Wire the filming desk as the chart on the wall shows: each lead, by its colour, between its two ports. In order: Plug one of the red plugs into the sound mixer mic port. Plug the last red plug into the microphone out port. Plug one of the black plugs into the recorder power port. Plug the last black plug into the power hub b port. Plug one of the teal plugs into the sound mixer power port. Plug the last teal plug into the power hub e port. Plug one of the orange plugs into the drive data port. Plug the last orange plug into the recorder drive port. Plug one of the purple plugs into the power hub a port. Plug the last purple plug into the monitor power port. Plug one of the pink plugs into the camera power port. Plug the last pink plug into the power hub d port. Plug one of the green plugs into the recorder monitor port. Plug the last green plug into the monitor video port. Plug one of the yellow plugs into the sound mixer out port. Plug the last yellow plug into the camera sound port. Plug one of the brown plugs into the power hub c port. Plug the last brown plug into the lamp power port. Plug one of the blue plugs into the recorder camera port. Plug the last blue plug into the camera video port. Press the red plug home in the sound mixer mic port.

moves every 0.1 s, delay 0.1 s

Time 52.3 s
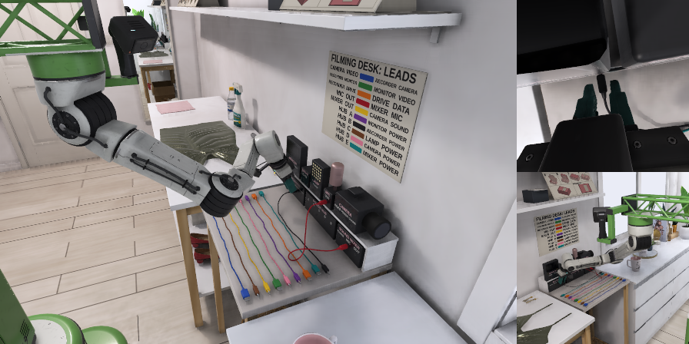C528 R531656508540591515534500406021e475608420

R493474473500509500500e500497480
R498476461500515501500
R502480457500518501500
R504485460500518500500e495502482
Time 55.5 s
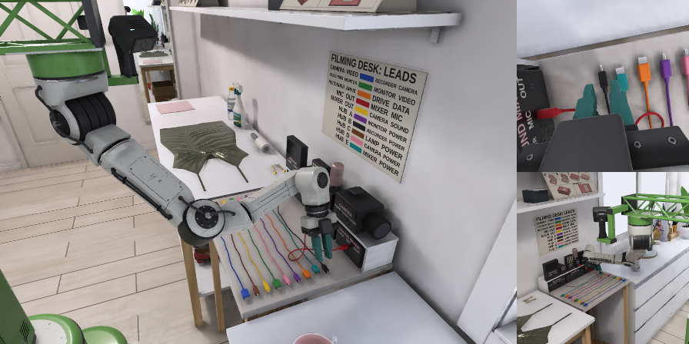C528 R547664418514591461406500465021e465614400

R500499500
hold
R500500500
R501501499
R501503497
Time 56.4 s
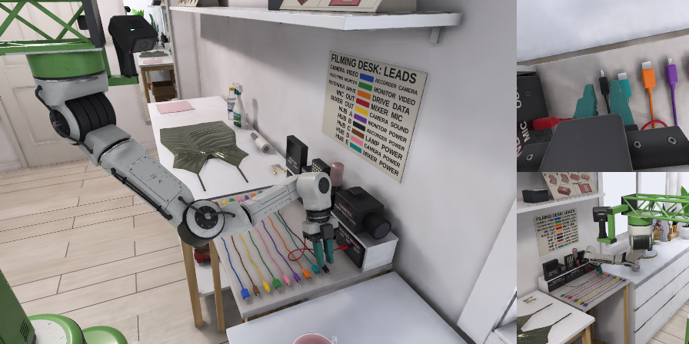C528 R548668416514591461406500465021e464615400

R501507498
R501504499
hold
hold
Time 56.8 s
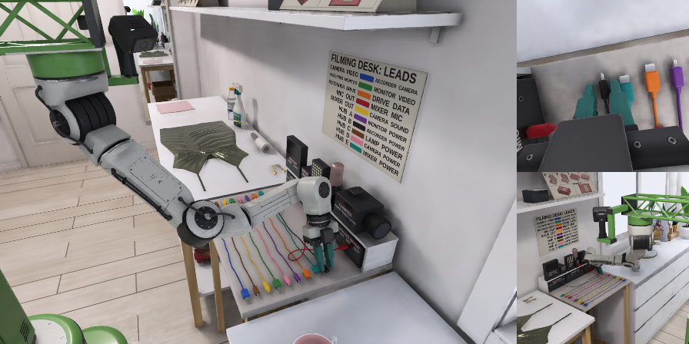C528 R549670416514591461406500465021e464615400

hold
R500500500500500500479
hold
hold
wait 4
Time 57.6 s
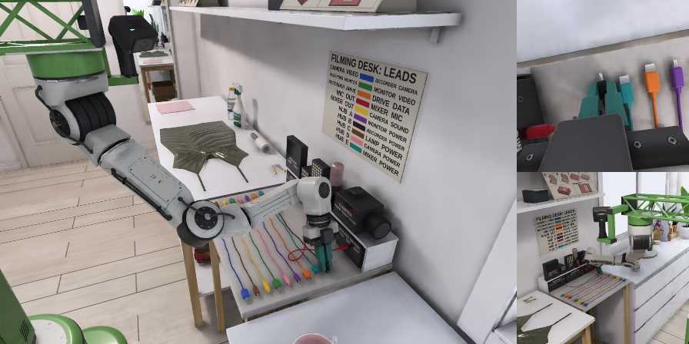C528 R549670416514591461406500465011e464615400

hold
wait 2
R499494500
R498488500e501497494
R495488498500502500500
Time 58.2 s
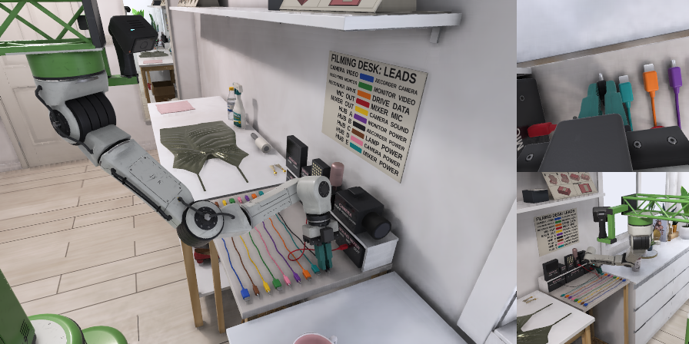C528 R548667416515591461406500465011e464615399

R490491496500504500500
R479494493500507500500
R469496489500510500500
R465498489500510500500e478517490
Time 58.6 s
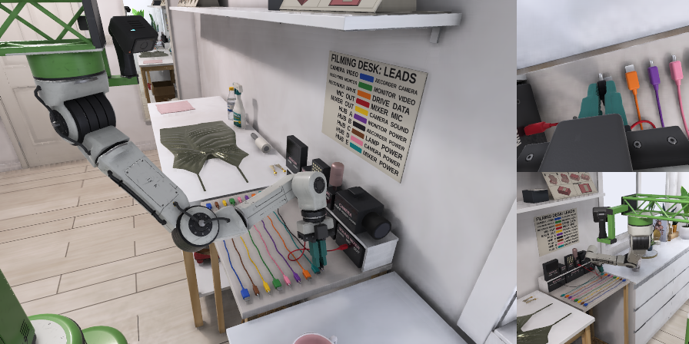C528 R540665413511591460403501474011e459619396

R466498492499509500500
R467499495499507501500
R469499497500506501500e484507486
R471498501500503500500e493490470
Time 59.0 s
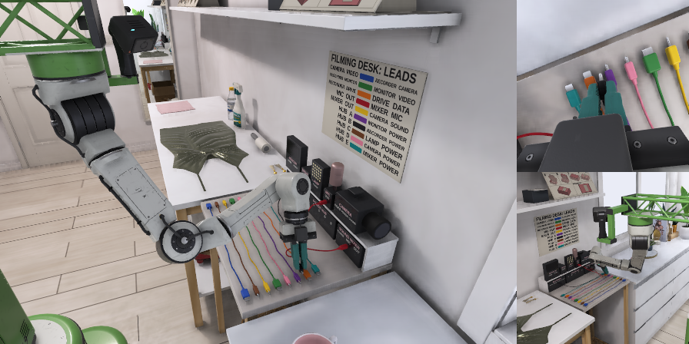C528 R526664411507591459401501485011e450625392

R472496504500500500500e498481464
R474495508500497501500e501481471
R478495511500496502500e502484480
R484496510500496501500e503489488
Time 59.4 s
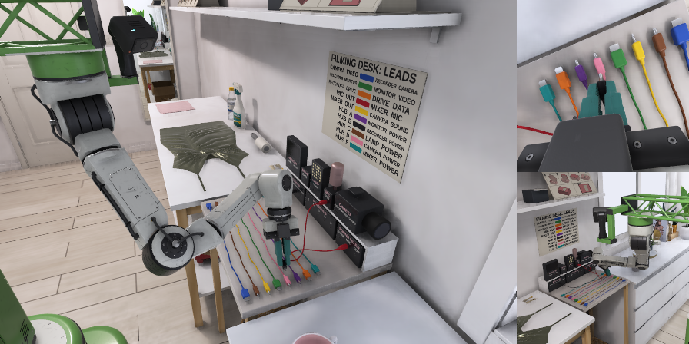C528 R515662414508591458402501482011e449618380

R490498506500497501500
R495499503e501497497
hold
hold
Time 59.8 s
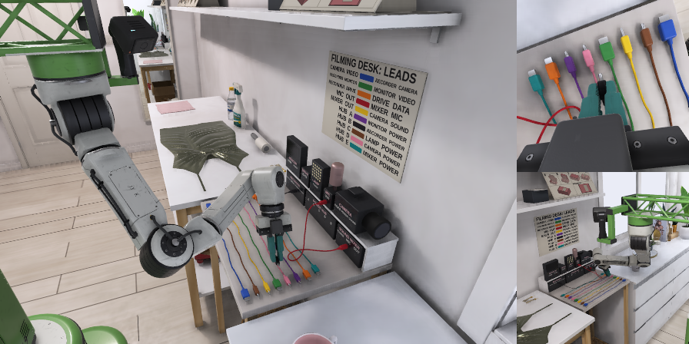C528 R512661416509591459402500479011e450616378

hold
R500499503500498500500e502496498
R500497505500495500500e505491495
R499496509500492500500e508485492
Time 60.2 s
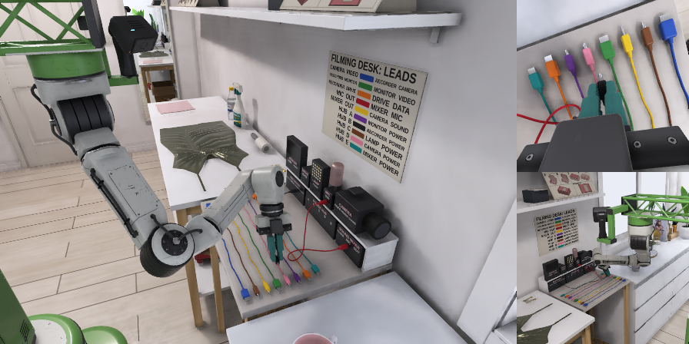C528 R513661417510591459403500476011e451614377

R498496512500489500500e511481491
R499495514500487500500e513477490
R499495514501486500500e514475491
R500495515501485500500e514476493
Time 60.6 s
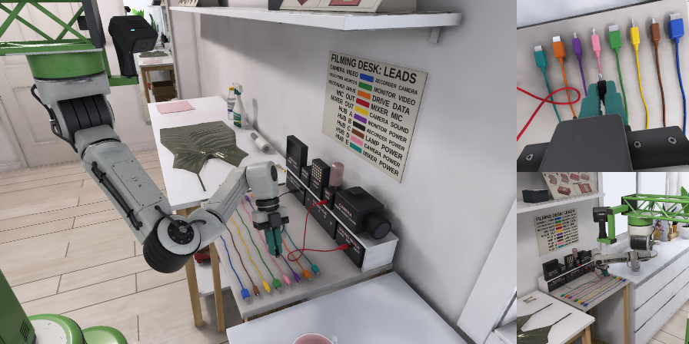C528 R512659422518590461409500458011e456605373

R501495516500485500500
R501496517500485500500
R500496516501485500500e506491501
R501497515501486500500
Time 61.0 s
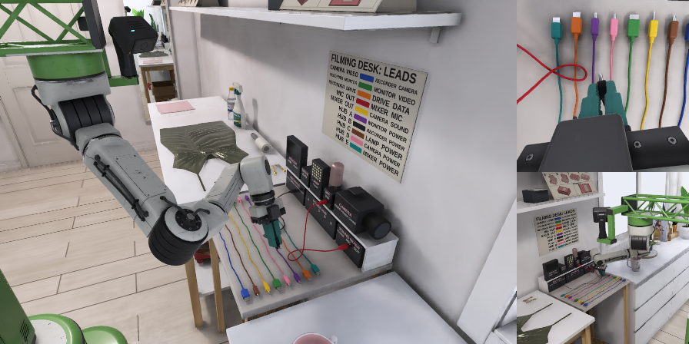C528 R513658429526591467421500439011e460599372

R501498515500486500500
R501500516500485500500
R501500515500485500500
R501499515500485500500e506491502
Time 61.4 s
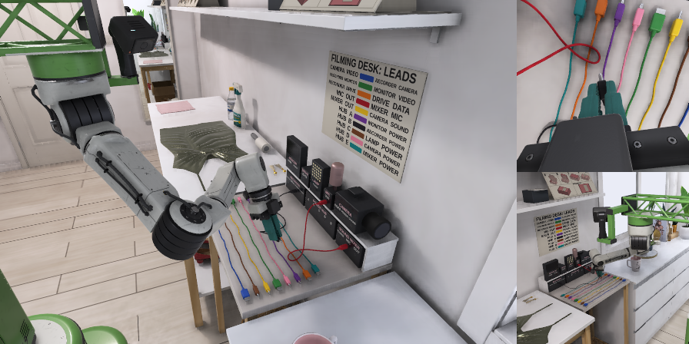C528 R513657436532591473436500423011e462597373

R501499517500485500500
R501500517500485500500
R501500517501485500500
R502499517501485500500e503500503
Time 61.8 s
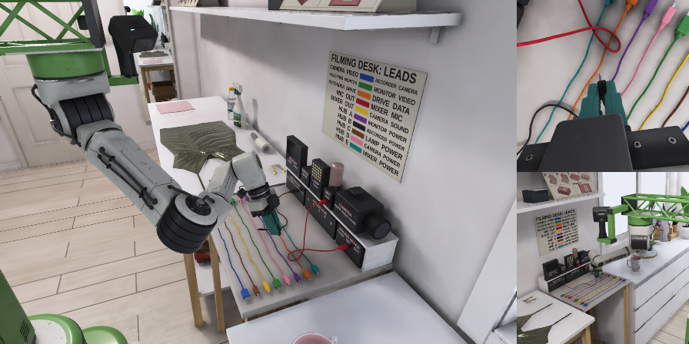C528 R514657443538591481455500411011e465594374

R503500518500485500500
R503500518500486500500
R504500518500485500500
R505500517500485500500
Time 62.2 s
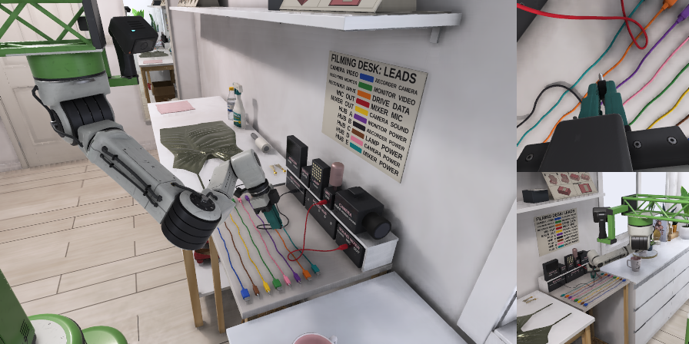C528 R515657451541591490475500403011e467593376

R505500517500485500500
R506500517500486500500
R507500517501486500500
R509499517501486500500e508490505
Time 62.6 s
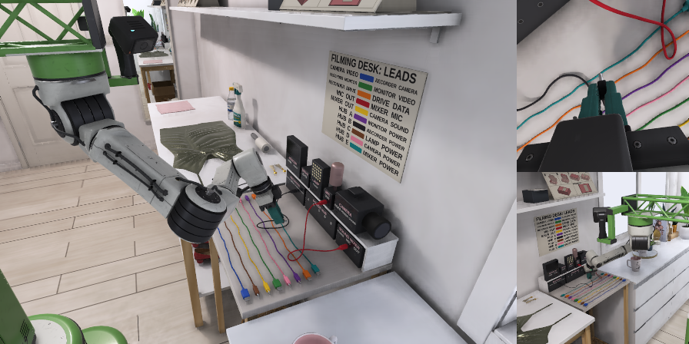C528 R518658458542591499497500400011e469591378

R510499518500485500500
R516501520500484500500
R522503522500484500500
R528505523500484500500e513490519
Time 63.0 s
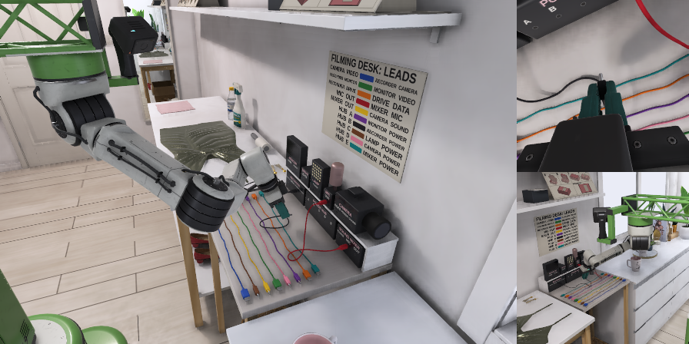C528 R525658467541591508520500402011e474587383

R531507524501485500500
R531507520501490499500
R527506514501495499500e509498520
R519504509
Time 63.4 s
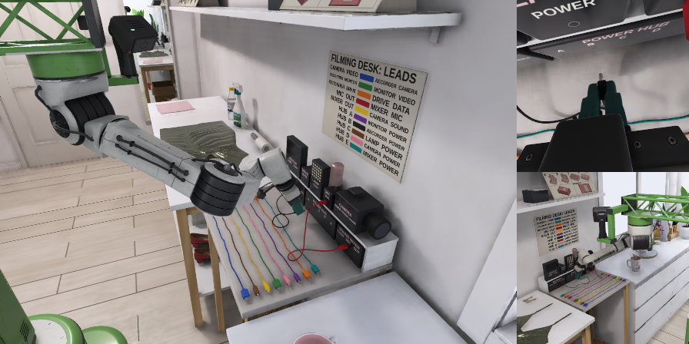C528 R538661475539591515535500406011e479585392

R512502504
R505501502500500500500
hold
hold
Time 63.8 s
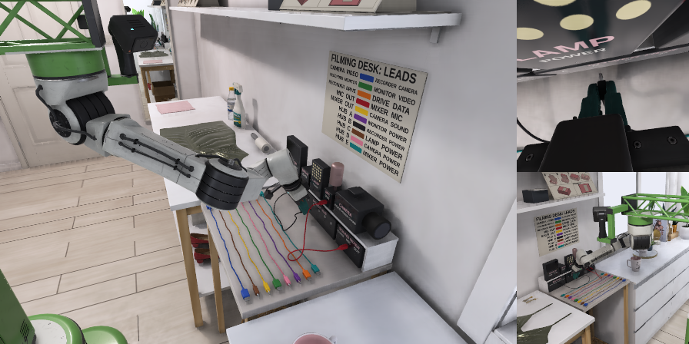C528 R541662476539591515535500406011e480584395

hold
hold
R501499501
R502499502
R504499502
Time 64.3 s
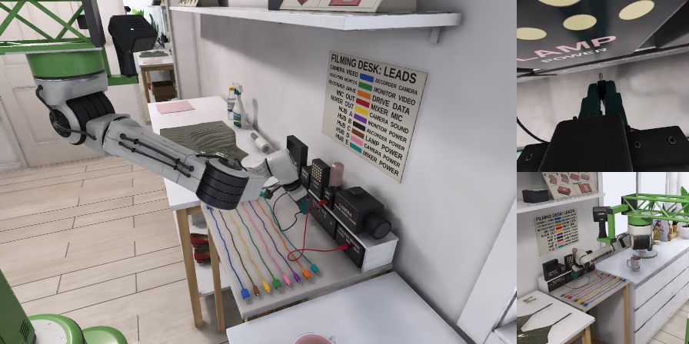C528 R542662477539591515535500406011e480584395

R505499502
R505498502
R504498501
R504499501
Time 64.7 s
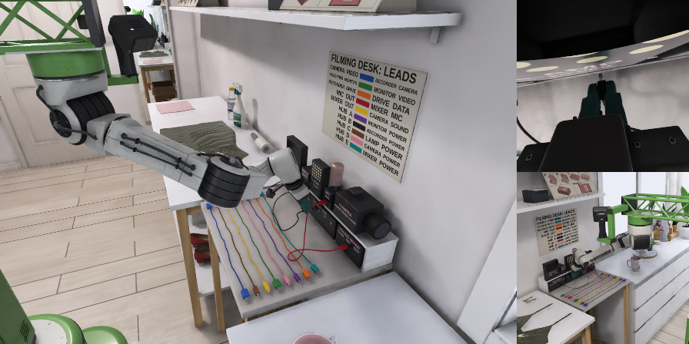C528 R543662478539591515535500406011e481584397

R505499502
R505499502
R505499502
R505499501
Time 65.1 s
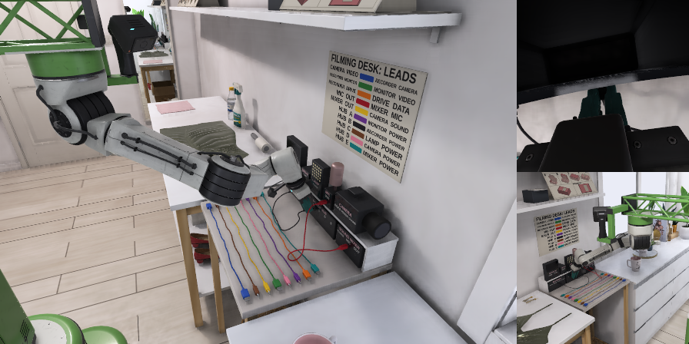C528 R544662478539591515535500406011e481584398

R506499502
hold
hold
hold
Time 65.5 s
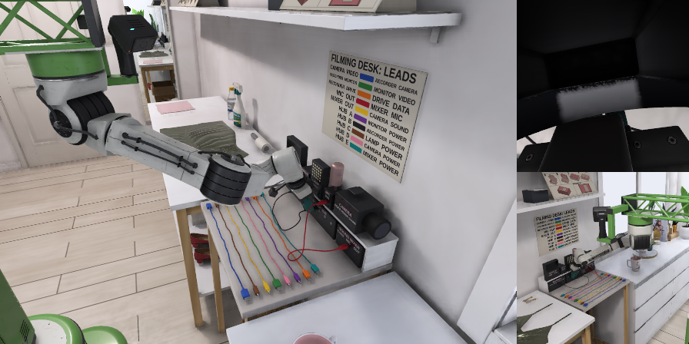C528 R545662478539591515535500406011e482584398

R504500501
R504500502
R504500502
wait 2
R503499501
R502499501
R501499500
R500499500
hold
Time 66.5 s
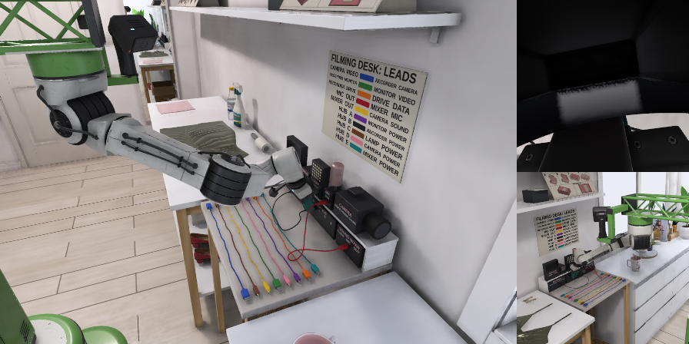C528 R545662478539591515535500406011e481584398

hold
hold
R500499500500500500514
R500499500500500500511
R501499500
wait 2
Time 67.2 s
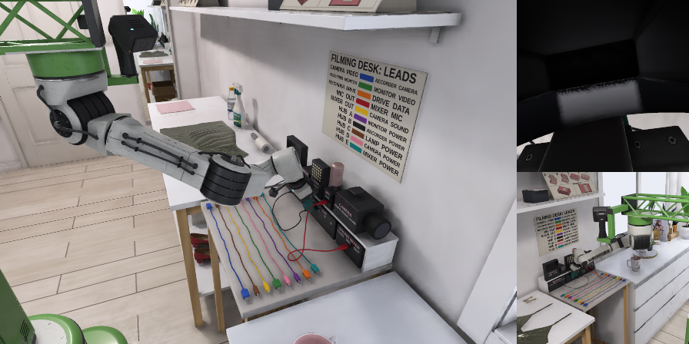C528 R546662478539591515535500406017e481584398

hold
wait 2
R497493499
R494486498e501490493
R490479496500501500500
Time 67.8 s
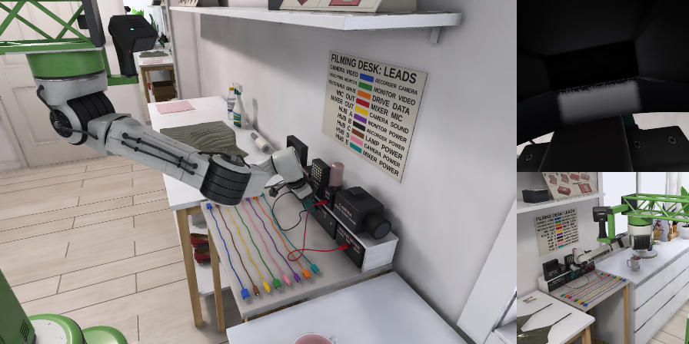C528 R545660478539591515535500406022e482582397

R487475495500503500500
R485472492500508500500
R485473489500513500504e499488489
R486478486500516500500
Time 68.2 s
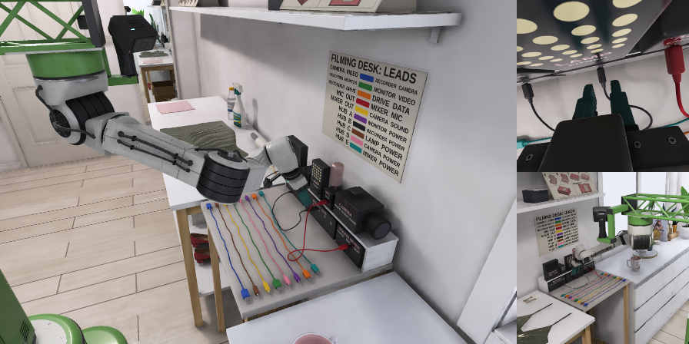C528 R539649475541591512527501404022e481577391

R489483485500518500500
R492489485499517500500
R493494486499515500500
R494496485500515500500e499500497
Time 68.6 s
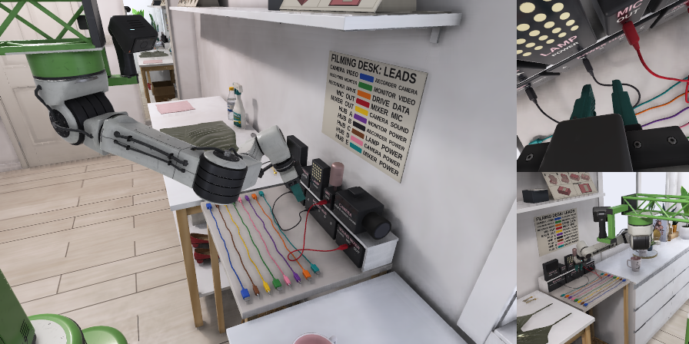C528 R535643469543590501503500400026e480577389

R496496484500515500500
R498495483500515500500
R499496483500515501500
R500497481500514501503
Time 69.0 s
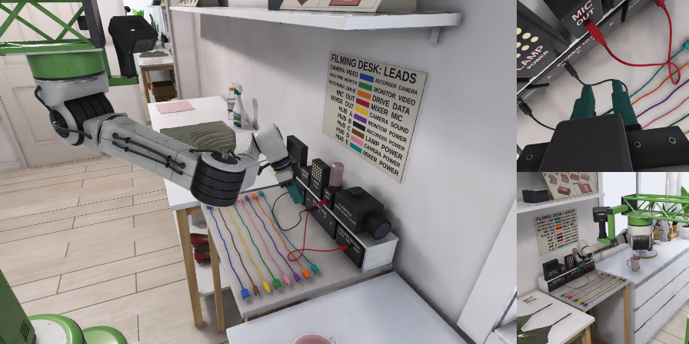C528 R533641462542591492481500402026e479578387

R500497481500514500500e498500495
R500498481500515500500
R501498481499515500500
R502498480499515500495
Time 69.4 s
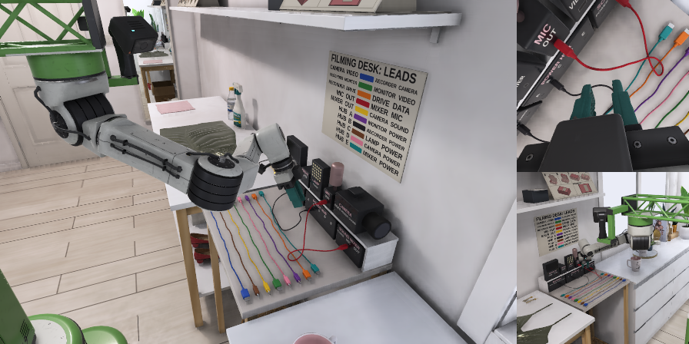C528 R533640454538591483460500409029e478579385

R503499480500514500500
R503501479500515500500e497502495
R503504478500516500505
R504507477500516500500
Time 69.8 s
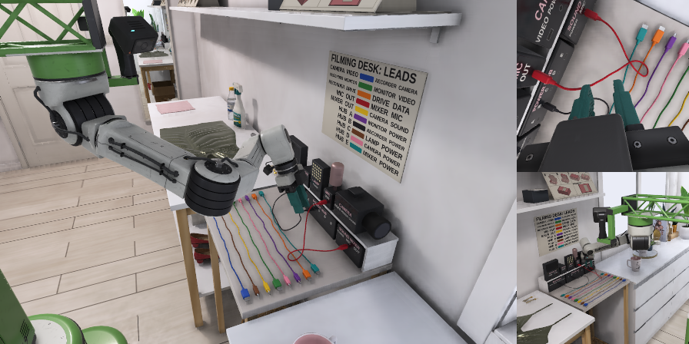C528 R534640445534591475440500420028e476580383

R505509476500516500500
R505511475500516500500e496506497
R505514475500516500500
R505515475499515500500
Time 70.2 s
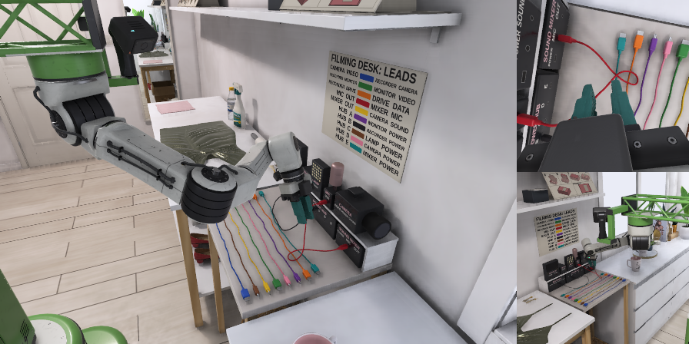C528 R536644434527591468423500436024e474583381

R505517476499513500500
R504519477500511500500e495508497
R504522479500510500500
R504526481500508499500
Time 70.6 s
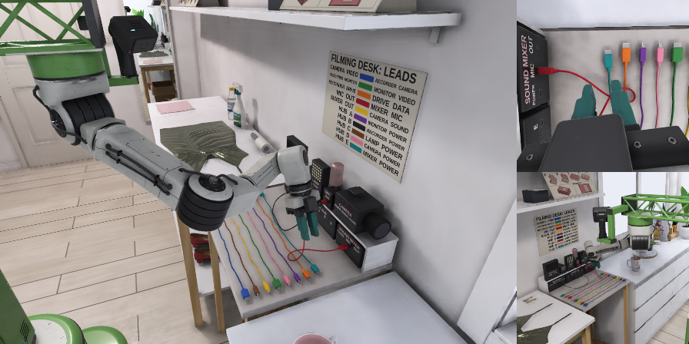C528 R538652424520591463412500452024e472588381

R503529485500505499500
R502522489500503500500
R502514494500502500500e499504501
hold
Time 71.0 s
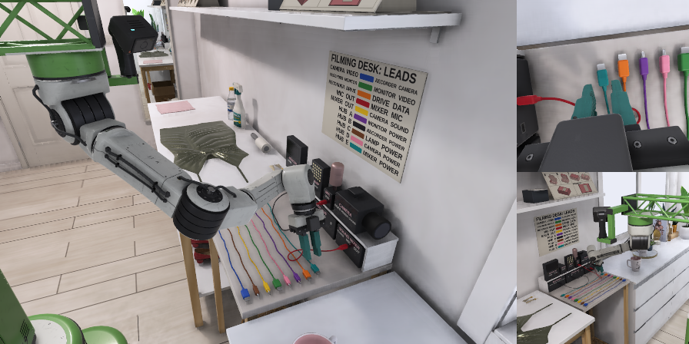C528 R539663418517591462409500459024e470592381

R500501500
hold
hold
R501501499
R502503498
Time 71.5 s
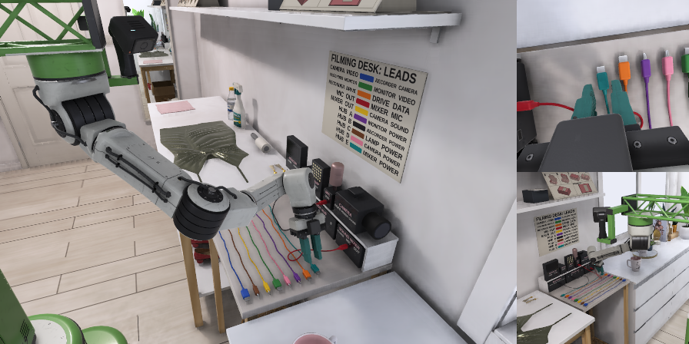C528 R539664418517591461409500459024e470592381

R502506497
R501509497
R500510497
R500509498
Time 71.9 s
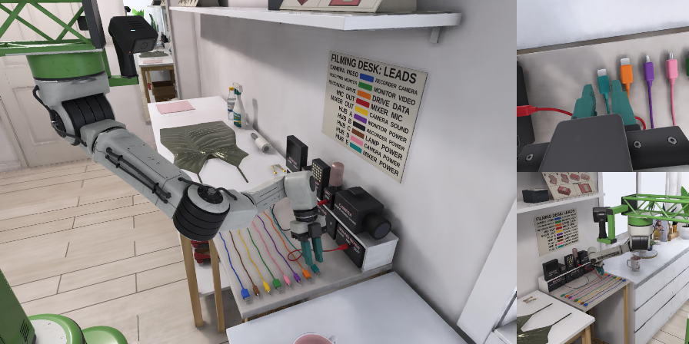C528 R540667417517591461409500459024e470594382

R501506498
R501504499
hold
hold
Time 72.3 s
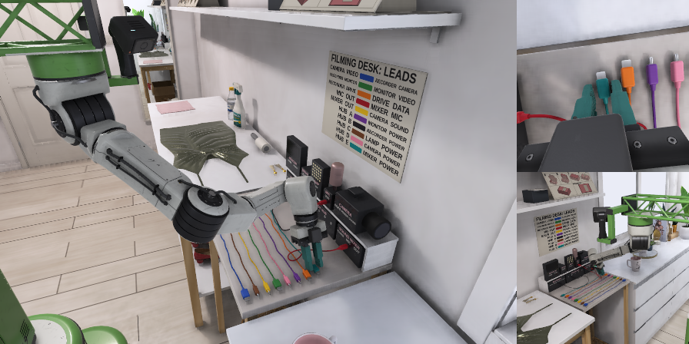C528 R540670416517591461409500459024e470595382

hold
R500499500500500500476
hold
hold
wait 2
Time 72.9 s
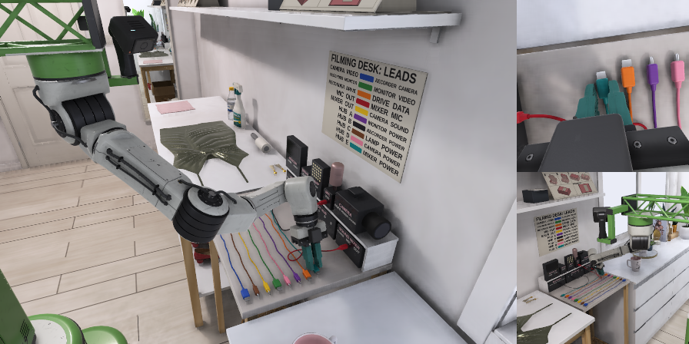C528 R541670416517591461409500459016e470595382

hold
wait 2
R499495499
R499490498500501500500
R497488496500502500500e500493494
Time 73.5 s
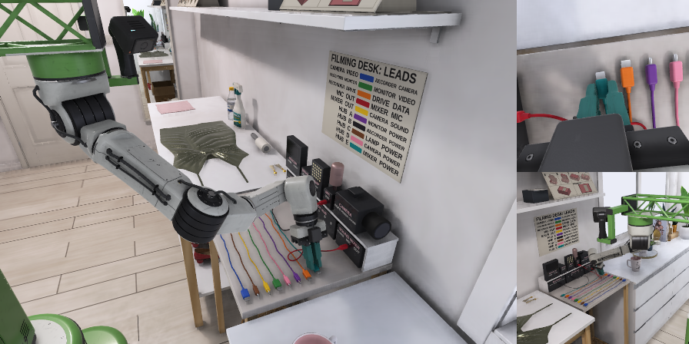C528 R540668416517591461408500460015e470594381

R492490493500503500500
R482494486500504500500
R474497482500504500500
R469498484e480501475
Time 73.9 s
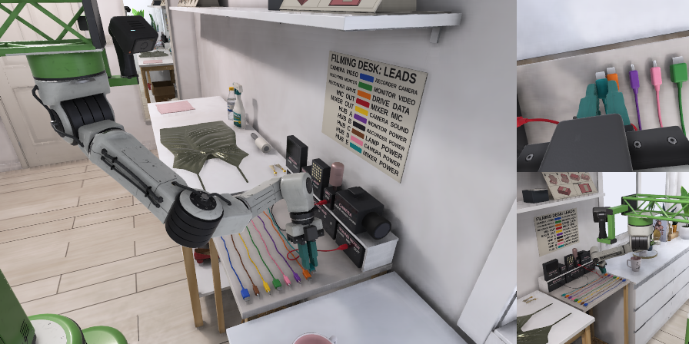C528 R533665411515591461407501464015e465594374

R468496488500499501500
R470496493500496501500
R473496498500493501500
R483495502500492500500
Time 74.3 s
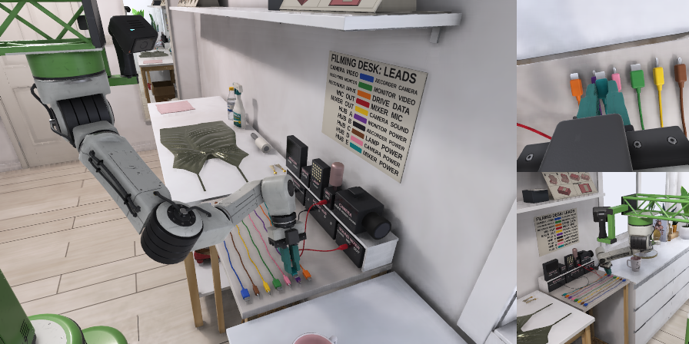C528 R521663408517591462409500459015e457594366

R493494505500491500500e498492493
R498493507500489500500
R499492507500488500500
R500490506500487500500
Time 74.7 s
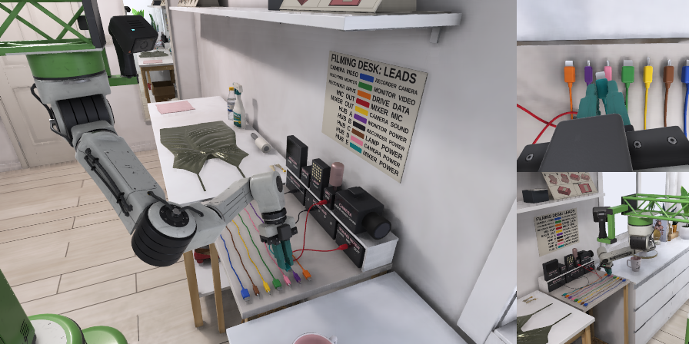C528 R519660410523591465416500445015e456591363

R500489506500486500500
R501489505500486500500
R502490505500487500500e501487494
R501492504500490500500
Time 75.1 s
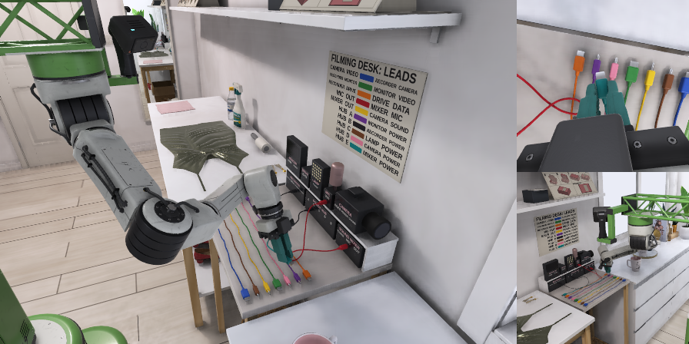C528 R519656413530591470429500430015e455586360

R501495503500494500500
R500498501500497500500
R500499500
hold
